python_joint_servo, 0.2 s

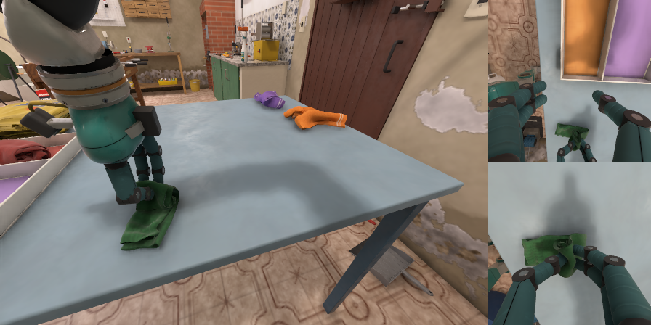R joints 100 23 -94 92 -99 70 -78, 432 56 48, 18 0 -98, 97 -16 18, 4, tips 0 -11 144, 12 10 145, -12 10 145. L joints 119 75 -124 117 -76 57 53, 398 271 118, 0 0 -100, 100 0 0, 69, tips 0 44 145, 12 -43 147, -12 -43 147. Torso joints 482. Base. Head -17 34. Camera 192 -26 235, 79 -24 -57, -30 -95 0
right.servo_j([1.744, 0.394, -1.636, 1.601, -1.728, 1.217, -1.366])
right.gripper.move(0.004)
right.move_thumb(0.000, -0.011, 0.144)
right.move_index(0.012, 0.010, 0.145)
right.move_middle(-0.012, 0.010, 0.145)
left.servo_j([2.078, 1.308, -2.160, 2.048, -1.329, 0.996, 0.927])
left.gripper.move(0.069)
left.move_thumb(0.000, 0.044, 0.145)
left.move_index(0.012, -0.043, 0.147)
left.move_middle(-0.012, -0.043, 0.147)
torso.move(0.482)
base.move(0.000, 0.000, 0.000)
head.move(-0.301, 0.601)

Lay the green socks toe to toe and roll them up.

right.servo_j([1.758, 0.373, -1.679, 1.652, -1.820, 1.213, -1.322])
right.gripper.move(0.000)
right.move_thumb(0.000, -0.007, 0.142)
right.move_index(0.012, 0.006, 0.144)
right.move_middle(-0.012, 0.006, 0.145)
left.gripper.move(0.070)
head.move(-0.300, 0.599)
